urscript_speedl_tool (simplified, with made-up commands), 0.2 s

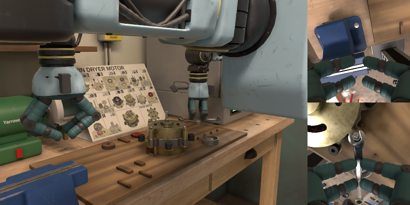R 143 227 889, 0 100 0, 6 0 100, 3, tips 19 -10 109, 19 10 109, -19 9 109, -19 -9 109. L -163 155 470, 0 100 0, 84 0 54, 10, tips 19 13 109, 19 -13 109, -19 -13 109, -19 13 109. Base. Camera 318, 0 18 98, 100 0 0

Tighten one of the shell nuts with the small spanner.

right: speedl(in_tool([0.000, -0.006, 0.005, 0.00, 0.00, 0.06]), a=5)
right: rq_move(255)
right: set_thumb([0.000, 0.000, 0.000])
right: set_index([0.000, 0.000, 0.000])
right: set_middle([0.000, 0.000, 0.000])
right: set_ring([0.000, 0.000, 0.000])
left: speedl(in_tool([0.000, 0.000, 0.000, 0.00, 0.00, 0.00]), a=5)
left: rq_move(233)
left: set_thumb([0.000, 0.000, 0.000])
left: set_index([0.000, 0.000, 0.000])
left: set_middle([0.000, 0.000, 0.000])
left: set_ring([0.000, 0.000, 0.000])
set_base([0.000, 0.000, 0.00])
